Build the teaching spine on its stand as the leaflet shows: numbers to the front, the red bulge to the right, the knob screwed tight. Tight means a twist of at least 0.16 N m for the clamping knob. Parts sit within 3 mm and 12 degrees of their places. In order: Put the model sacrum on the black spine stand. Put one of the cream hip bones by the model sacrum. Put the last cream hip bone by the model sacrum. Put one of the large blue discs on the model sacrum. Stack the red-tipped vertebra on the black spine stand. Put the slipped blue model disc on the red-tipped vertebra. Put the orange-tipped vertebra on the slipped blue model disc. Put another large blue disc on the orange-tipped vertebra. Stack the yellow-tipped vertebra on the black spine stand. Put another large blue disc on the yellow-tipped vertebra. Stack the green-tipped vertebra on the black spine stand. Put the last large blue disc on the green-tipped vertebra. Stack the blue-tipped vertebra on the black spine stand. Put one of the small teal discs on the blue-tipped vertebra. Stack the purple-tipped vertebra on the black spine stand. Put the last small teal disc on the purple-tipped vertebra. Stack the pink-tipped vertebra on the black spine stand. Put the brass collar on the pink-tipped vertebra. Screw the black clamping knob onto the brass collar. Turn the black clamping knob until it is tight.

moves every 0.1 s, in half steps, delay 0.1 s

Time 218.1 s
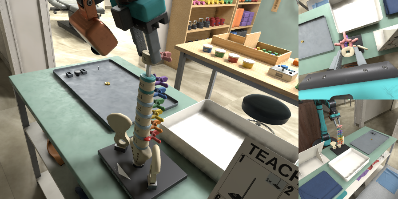C531 R504543362530592524562501421038

R496534500500498500500
R498528500
R496518500
R496510500
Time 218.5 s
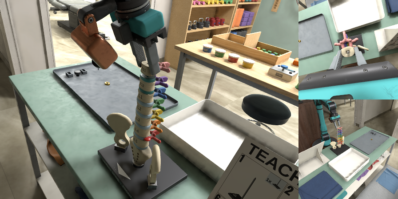C531 R504549362530592524562500422038

hold
hold
hold
R498498500500500500516
hold
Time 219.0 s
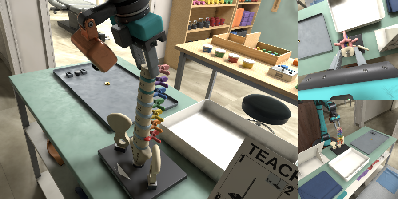C531 R504550362530592524562500422038

hold
hold
R496496498
R494490496
R490482493
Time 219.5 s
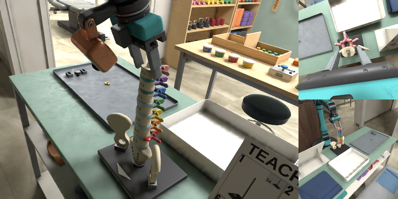C531 R504550362530592524562500422054

R481468483
R469458480500498500500
R451456489500490500500
R437464512500480500497
